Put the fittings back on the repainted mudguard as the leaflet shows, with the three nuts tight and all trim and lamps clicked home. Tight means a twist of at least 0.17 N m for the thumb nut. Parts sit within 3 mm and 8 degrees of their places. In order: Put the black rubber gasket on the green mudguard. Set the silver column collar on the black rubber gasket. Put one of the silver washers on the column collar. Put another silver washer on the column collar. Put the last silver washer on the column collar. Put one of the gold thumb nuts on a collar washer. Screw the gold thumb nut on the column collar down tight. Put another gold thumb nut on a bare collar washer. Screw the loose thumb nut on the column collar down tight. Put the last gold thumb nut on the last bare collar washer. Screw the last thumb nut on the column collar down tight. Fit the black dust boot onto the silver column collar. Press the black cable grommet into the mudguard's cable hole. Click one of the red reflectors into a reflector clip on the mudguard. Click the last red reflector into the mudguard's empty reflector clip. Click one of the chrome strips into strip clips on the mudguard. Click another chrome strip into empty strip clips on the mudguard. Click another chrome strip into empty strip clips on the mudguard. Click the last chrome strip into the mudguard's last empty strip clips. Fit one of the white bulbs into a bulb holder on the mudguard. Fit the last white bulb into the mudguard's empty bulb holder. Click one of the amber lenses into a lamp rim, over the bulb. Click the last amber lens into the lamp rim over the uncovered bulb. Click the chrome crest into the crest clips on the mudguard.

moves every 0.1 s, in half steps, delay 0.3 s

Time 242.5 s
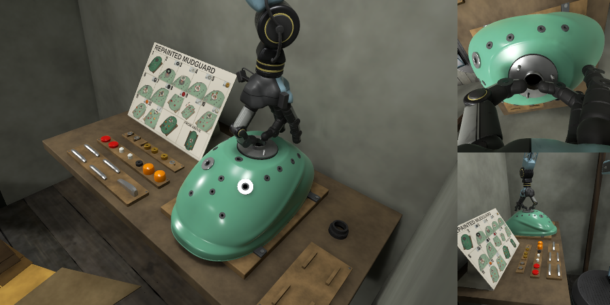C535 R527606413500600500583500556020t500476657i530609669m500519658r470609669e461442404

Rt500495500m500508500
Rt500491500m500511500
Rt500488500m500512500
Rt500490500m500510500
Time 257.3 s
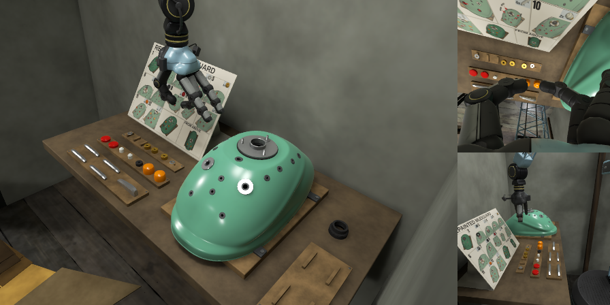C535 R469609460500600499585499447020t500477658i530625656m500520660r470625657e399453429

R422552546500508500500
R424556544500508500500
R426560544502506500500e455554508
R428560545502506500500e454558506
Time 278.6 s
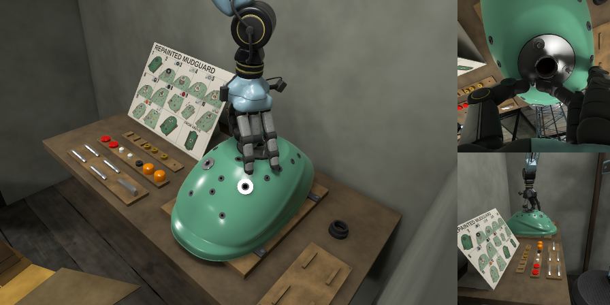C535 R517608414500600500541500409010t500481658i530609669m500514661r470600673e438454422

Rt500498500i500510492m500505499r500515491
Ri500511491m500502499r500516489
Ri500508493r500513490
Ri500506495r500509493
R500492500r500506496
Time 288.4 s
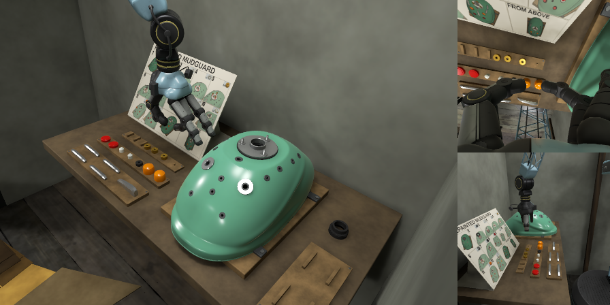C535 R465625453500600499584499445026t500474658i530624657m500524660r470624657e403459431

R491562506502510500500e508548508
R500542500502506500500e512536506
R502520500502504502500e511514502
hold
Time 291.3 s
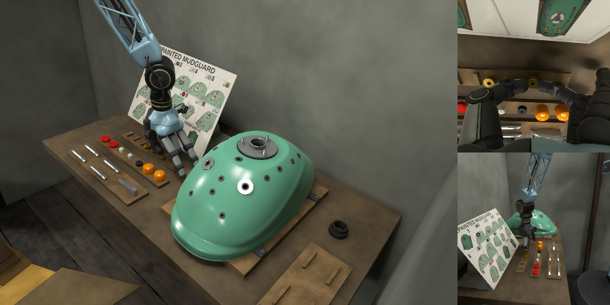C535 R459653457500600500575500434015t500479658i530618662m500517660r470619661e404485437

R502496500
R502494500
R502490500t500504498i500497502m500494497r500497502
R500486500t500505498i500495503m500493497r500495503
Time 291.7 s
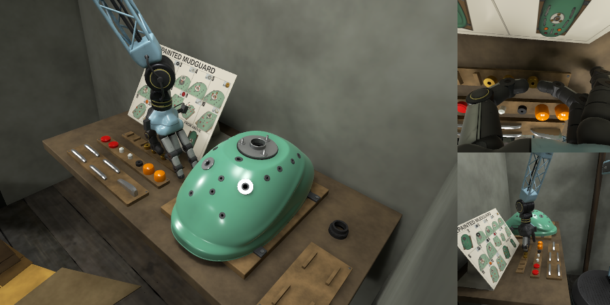C535 R459653457500600500575500434014t500479658i530611668m500516660r470611667e404485437

R500484500i500494504m500492496r500494503
R500488500t500506497i500494504r500493504
R500494500i500494503m500491496r500493504
Rr500493504
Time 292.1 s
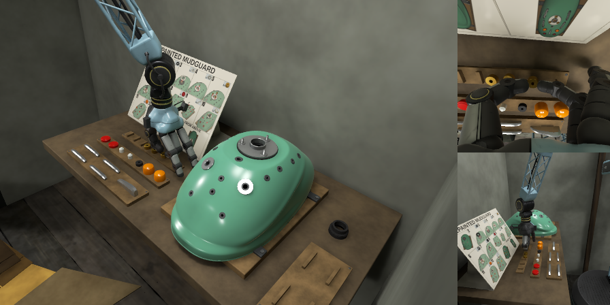C535 R459651457500600500575500434014t500479658i530607670m500516660r470607670e404483436

Ri500496502r500494503
Ri500495502
R500496500
R500488500
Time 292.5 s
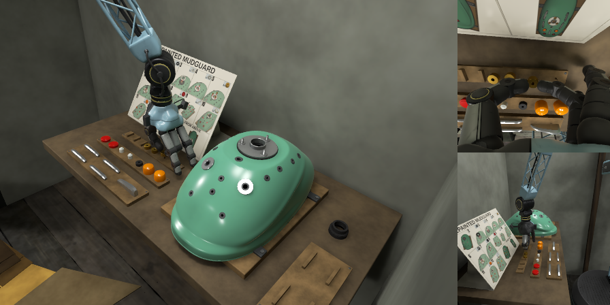C535 R459650457500600500575500434014t500479658i530600674m500516660r470599675e403481436

R500480500i500498501r500498501
R500474500e485480497
R502466500500498500500
R503460497500494500500
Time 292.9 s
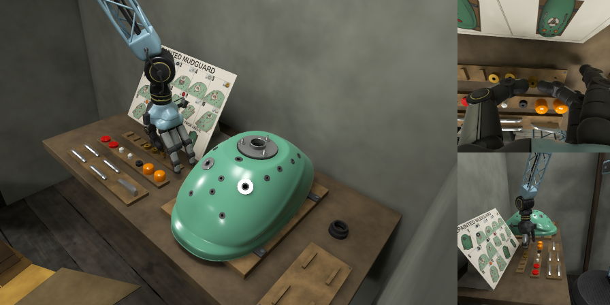C535 R459648457500600500576500434014t500479658i530596676m500516660r470596676e403480436

R512446491500490500500
R522428481500488500500
R533418472498484500500e511432483
R545418463498482500500e516434480
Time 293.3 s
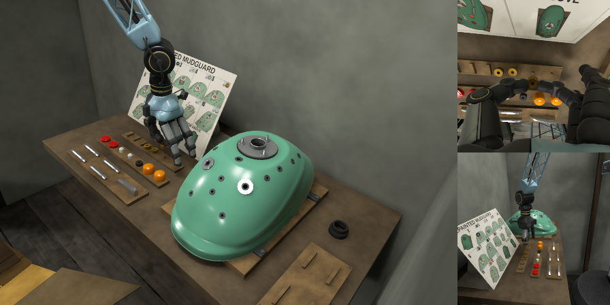C535 R460640457500600500577500437014t500479658i530595676m500516660r470595676e401475435

R554420459498482500500e526436478
R556422457498482500500e531438474
R560424456500482500500e533442474
R563428453500482500500
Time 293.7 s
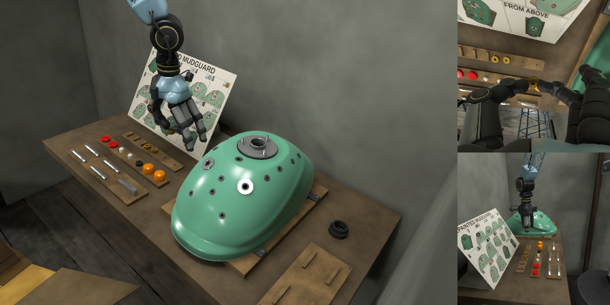C535 R468623450500600500585500447014t500479658i530595676m500516660r470595676e404460431

R567432450498482500500
R570438447498482500500
R571446445498482500500
R573454444498482500500e549470472
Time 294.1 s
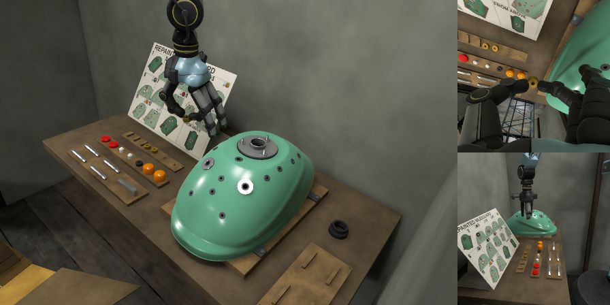C535 R481606440501600501591500459014t500479658i530595676m500516660r470595676e412446425

R577462441498482500500e553480473
R579472441500482500500e559486472
R583480440500482500500e566494473
R582488438500482500500e571498471
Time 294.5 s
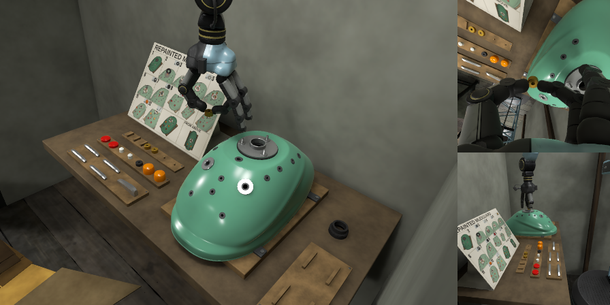C535 R497595428500600500596500472014t500479658i530595676m500516660r470595676e423436418

R581498441500484500500e572506473
R579510441498484500500e572516475
R570518449500486500500e567522479
R555522461500488500500
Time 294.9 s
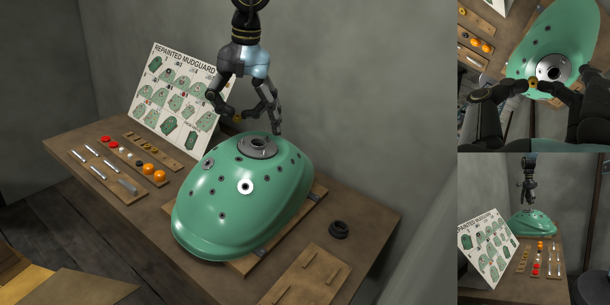C535 R515591415500600500599500486014t500479658i530595676m500516660r470595676e438434412

R535522474500492498500
R515526486500494498500
R503522495
R500510500
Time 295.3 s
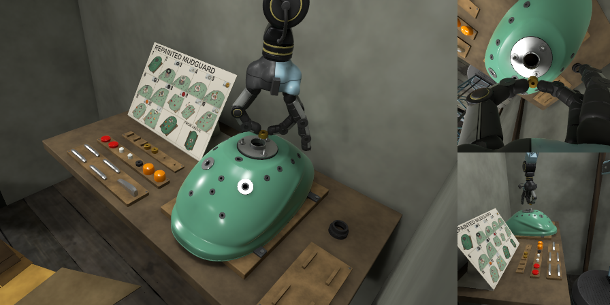C535 R529595405499600500600501496014t500479658i530595676m500516660r470595676e452438407

hold
hold
hold
R500512500
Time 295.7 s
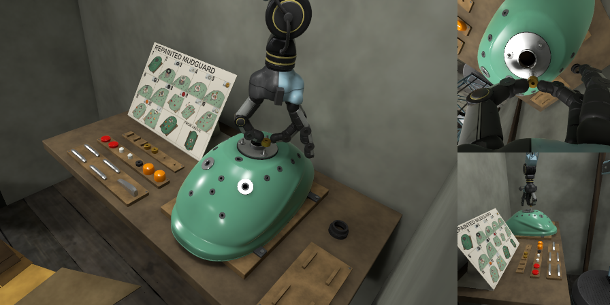C535 R530599404500600500600500498014t500479658i530595676m500516660r470595676e456441407

R500520498
R500520498
R500514498
R498508500
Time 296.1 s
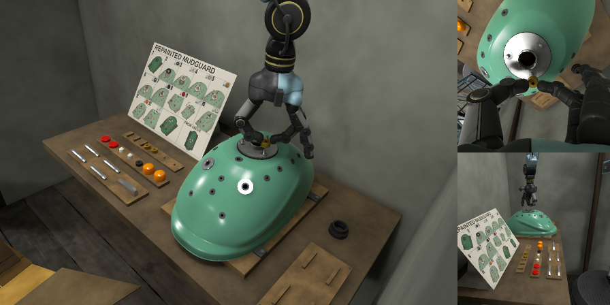C535 R530600404500600500600500498014t500479658i530595676m500516660r470595676e456442407

hold
R502500500
R503500497
R501500496
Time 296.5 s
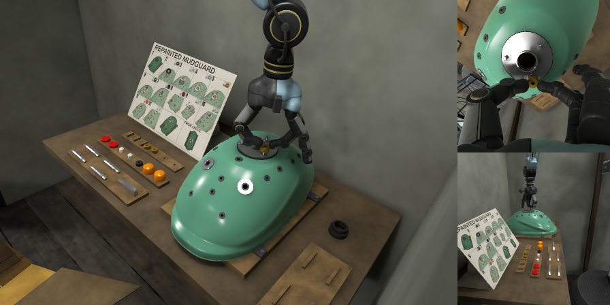C535 R530603404500600500600500498014t500479658i530595676m500516660r470595676e457444407

R497500497
R496500499
R497502503
R500506502
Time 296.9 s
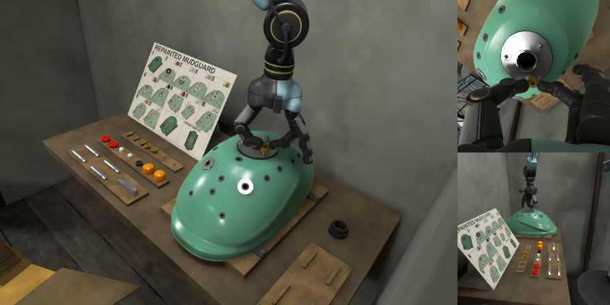C535 R530603404500600500600500498014t500479658i530595676m500516660r470595676e458444407

R502510500
hold
R500502500t500507496
hold
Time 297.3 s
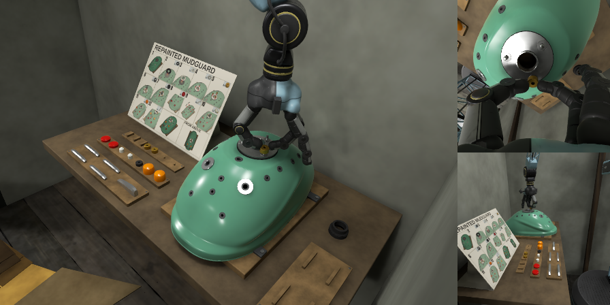C535 R530604404500600500600500498013t500479658i530595676m500516660r470595676e458444407

hold
R500502500500538500500t500509495i500501500m500487494r500501499e489512515
R500502498500576500500t500510495m500486493
R500502498500590500500i500499500e472528531
R500502498500590500500i500499500r500499500e464538539
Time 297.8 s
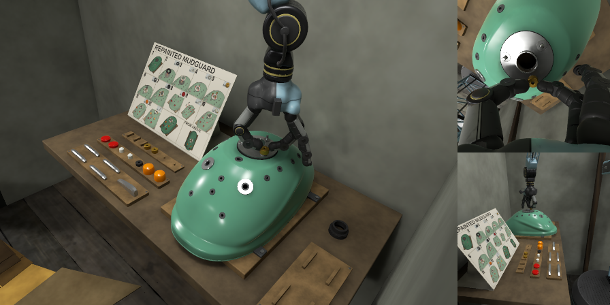C535 R530605404500600500600500494013t500480658i530595676m500516660r470595676e458445407

R500502500500588500500
R500502500500586500500t500509495m500487494e474532529
R500502498500584500500
R500502498500584498500
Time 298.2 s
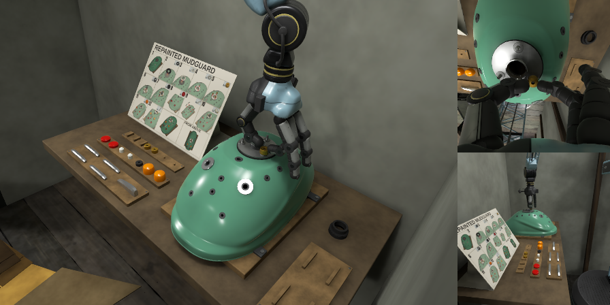C535 R530605404500600500575500434013t500480658i530595676m500516660r470595676e452450414

R500502500500584498500m500488494e480526519
R500502500500584500500t500508495
R500504500500584500500m500489494
R500504500500584500500e483524516
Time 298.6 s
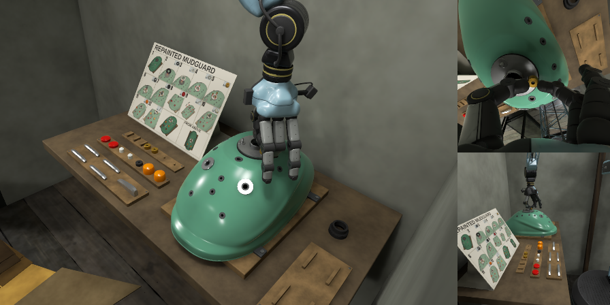C535 R530604404500600500520500402013t500480658i530595676m500516661r470594676e447456418

R500502500500572500500
R500502500500538500500
Rt500509495m500487494
hold
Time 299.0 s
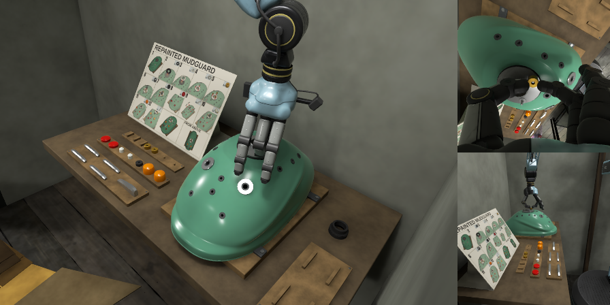C535 R529605404500600500459500409013t500480658i530595676m500516660r470594676e443460422

R500502500500500500500
hold
hold
R500504498500502500500t500506497m500492496
R500506498500504500500t500501500m500498500
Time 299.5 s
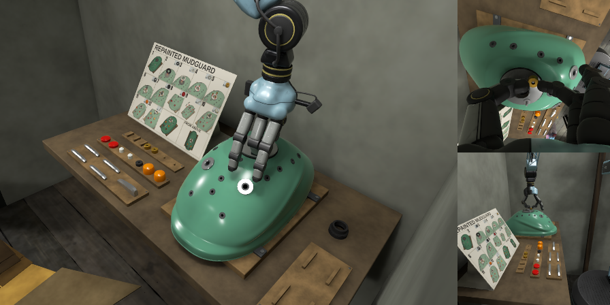C535 R529605404500600500449500414013t500480658i530595676m500516660r470594676e442461423

R500506498500500500500t500499500m500501500
R502506498500490500500
R502504498500460500500t500499500m500502500e536460469
R502502498498428500500t500498500m500502500e571420435
R503500497500412500500t500497500i500504498m500504500r500504498e569426433
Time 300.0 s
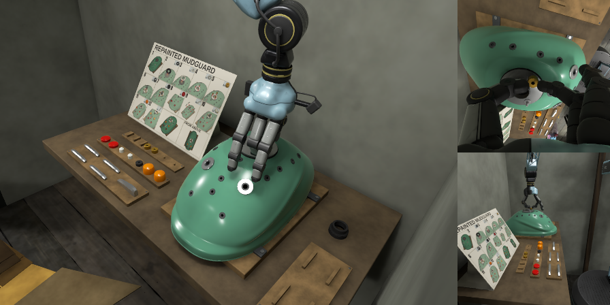C535 R529605404500600500448500414014t500479658i530595676m500516660r470594676e442462423

R502498500500410500500
R498498502500410500500t500498500m500502500
R498498502500408502500
R502498498500408502500t500501500i500510495r500510495
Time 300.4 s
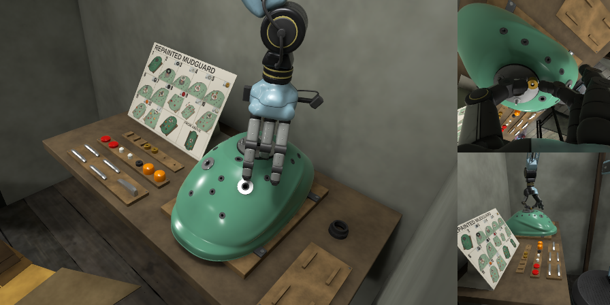C535 R530605403500600500492500400018t500477658i530595676m500519660r470594676e453450413

R502500500500406500500t500502500i500515491r500514492
R500500502500404500500i500516490r500520488
R500498502500402500500i500515490r500514491
R502498500500400500500i500513491r500510493e530480462
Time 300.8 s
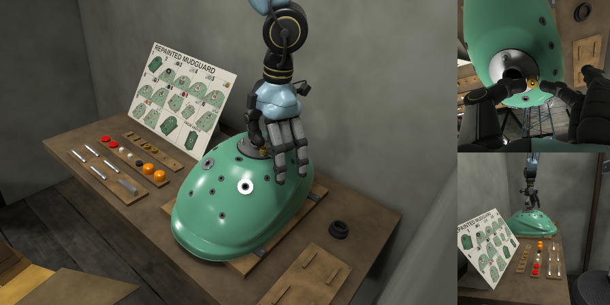C535 R530605403500600500558500419022t500476658i530600674m500521660r470599674e460444405

R500500500500400502500r500508494
R498500502500400502500i500504496r500506495
R500500500500400500500
R498500500500398500500i500503497
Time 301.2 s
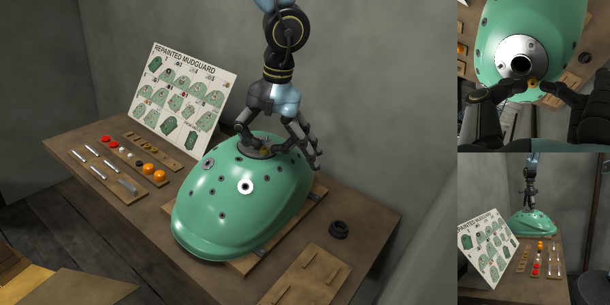C535 R530605404500600500598499481020t500477658i530621661m500521660r470618662e467439397

R498498500500398500500i500503497r500504497
R498498500500400502500i500503497r500503497e528490459
R500500500500400502500i500503497r500504496
R498500500500400500500i500503497r500501499
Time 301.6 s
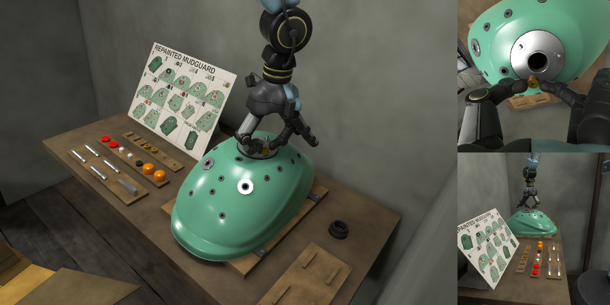C535 R530605404500600500583500556020t500477658i530621660m500521660r470621660e475436388

R498500500500400500500i500503497r500501499
R498500500500400502500
R500500500500400502500i500503497
R500500498502400500500i500503497
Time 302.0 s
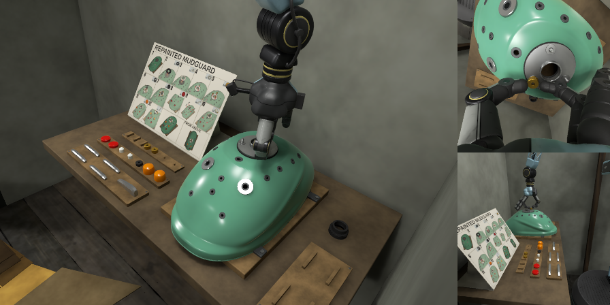C535 R530605404500600500519500598020t500477658i530620661m500521660r470624657e481434379

R498500498502400500500i500503497e526502461
R498500498500400500500i500503497
R500500500500400500500
R500500500500400500500i500505496
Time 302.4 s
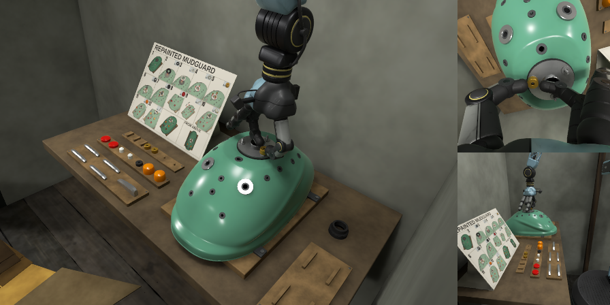C535 R529605404500600500445500583020t500477658i530618663m500521660r470625657e487434369

R500500498500400500500i500506495
R500502498500400500500
R500502498500400502500i500505496
R500500498500410502500i500506495m500498500
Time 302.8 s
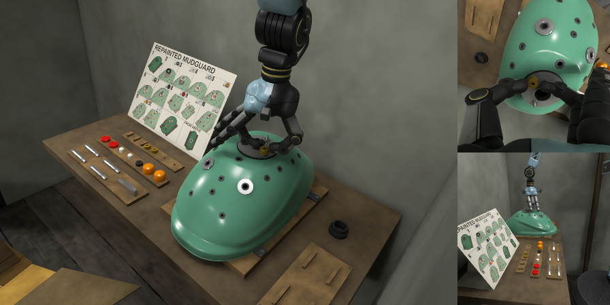C535 R529605404500600500402500520020t500477658i530616665m500521660r470625657e493435360

R502500498500450500500m500495500
Ri500503497m500495500
R498498502502506500500m500498500
R500498500502520500500t500504499i500500499m500496498r500498502
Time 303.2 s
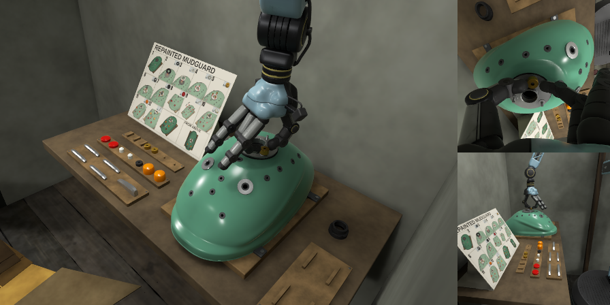C535 R529605404500600500414500448020t500477658i530622660m500520660r470625657e500438350

R502500500500554500500i500499500r500495504e482490531
R498500502500588500500t500504499i500499500m500495498r500494505
R499500504500604500500i500501499m500496498r500494505
R498500502500608500500
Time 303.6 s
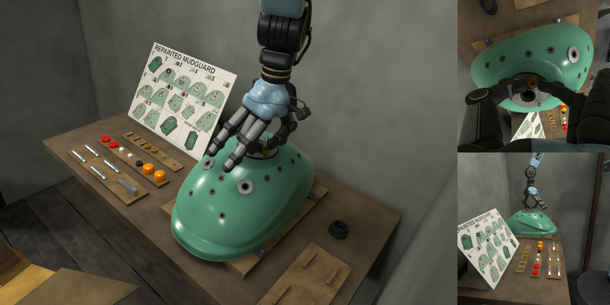C535 R529605404500600500414500448015t500478658i530621660m500516660r470624657e499438349

R500500502500608500500t500504499i500504497m500495498r500497503
R500502502498608500500t500505498i500503498m500494497r500497503
R500502502498608500500i500502498m500493497r500496503
R500502502500608500500t500506497i500499500m500492496r500499500e468498550
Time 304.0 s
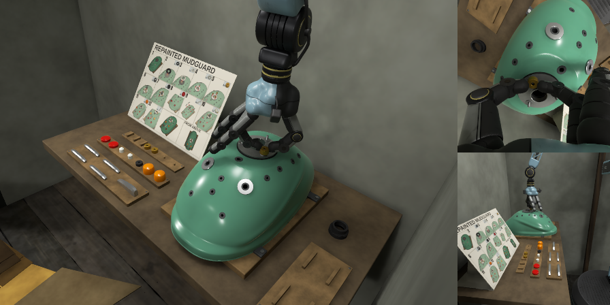C535 R529605404500600501402500520014t500479658i530616664m500516660r470618662e493435359

R500502502500608500500i500498501m500491496r500501499
R502502502500608500500i500494504r500498501
R502502502500606500500t500507497i500492505m500490495r500494504
R502502500500606500500i500492505m500489494
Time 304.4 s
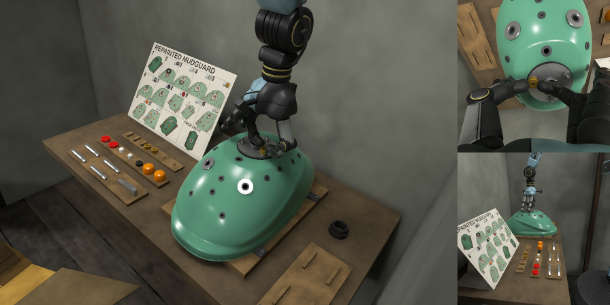C535 R529605404500600500449500586014t500479658i530617663m500516660r470614666e487434370

R502502500500608500500t500508496i500493504m500488494r500493504
R502502500500608500500i500495503r500494504e464508551
R502502498498608500500t500509495i500495503m500487493r500494504
R500502498498608500500i500495503m500486493r500495503
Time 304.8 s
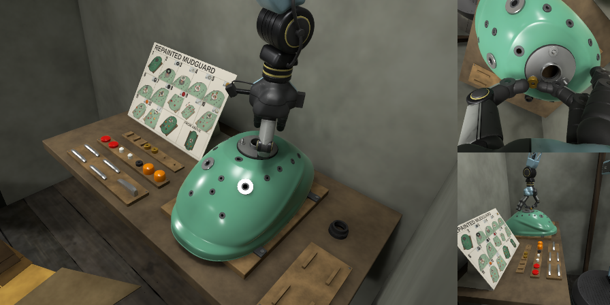C535 R530605404500600500529500596013t500479658i530610668m500516660r470611668e481434379

R502502498500606498500t500510495i500495503m500485492r500495502
R502502498500606498500i500495503r500496502
R499502496500606500500t500511494i500495503m500484491r500495502
R499502496500604500500i500495503m500485492r500495502
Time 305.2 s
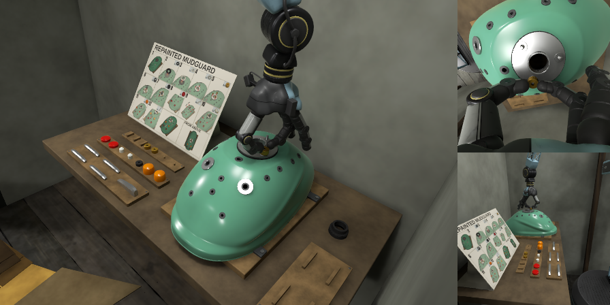C535 R530605404499600500590501543013t500479658i530604671m500516660r470604672e473436389

R499502496498598500500
R499502496498594500500t500510494i500497501r500497502
R500504498498592500500m500486492e465526543
R500502498500592500500t500510495i500498501
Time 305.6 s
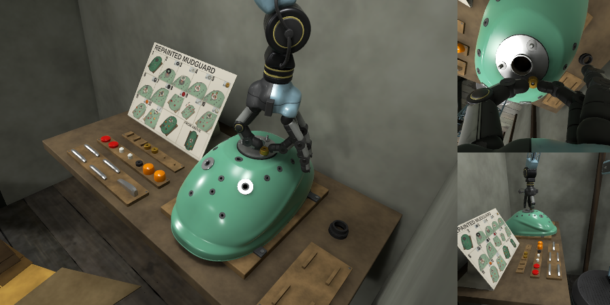C535 R530605404500600501593500463013t500479658i530598675m500516660r470598674e466440398

R500502498500590498500t500509495m500486493
R500502498498588500500
R500504498498586500500e469530534
R498504498500586500500e460540542
